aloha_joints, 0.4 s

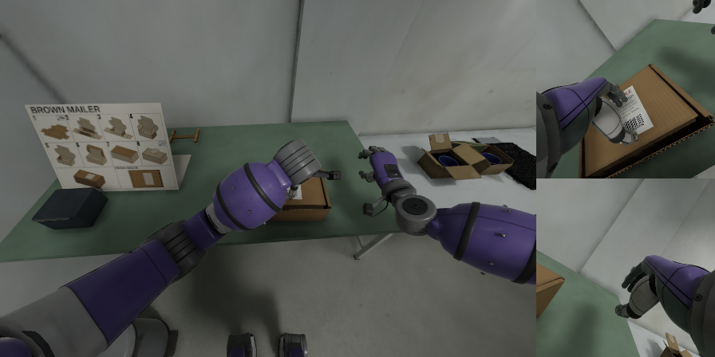R joints 53 72 -71 113 -44 -47 117, 530 -301 957, 71 0 -71, 71 -1 71, 36, tips 15 21 124, 21 73 126, 4 72 126, -13 74 122. L joints 56 2 -54 101 4 -101 54, 464 -69 931, -5 0 -100, -100 1 5, 65, tips 15 -11 124, 23 -93 125, 6 -89 125, -10 -41 66. Torso joints 485. Base. Head 0 51. Camera 134 0 1370, 63 0 -77, 0 -100 0
[0.973, 0.038, -0.945, 1.767, 0.064, -1.759, 0.944, 0.67, 0.015, -0.011, 0.124, 0.023, -0.093, 0.125, 0.006, -0.089, 0.125, -0.010, -0.041, 0.066, 0.921, 1.250, -1.247, 1.972, -0.770, -0.814, 2.048, 0.38, 0.015, 0.021, 0.124, 0.021, 0.073, 0.126, 0.004, 0.072, 0.126, -0.013, 0.074, 0.122, 0.485, 0.000, 0.000, 0.000, 0.000, 0.884]

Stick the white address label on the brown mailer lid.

[0.973, 0.048, -0.958, 1.694, 0.015, -1.633, 0.951, 0.78, 0.015, -0.002, 0.124, 0.023, -0.092, 0.126, 0.006, -0.092, 0.125, -0.010, -0.041, 0.066, 0.921, 1.248, -1.247, 1.968, -0.770, -0.812, 2.048, 0.38, 0.015, 0.021, 0.125, 0.021, 0.073, 0.126, 0.004, 0.072, 0.126, -0.013, 0.074, 0.122, 0.485, 0.000, 0.000, 0.000, 0.001, 0.884]
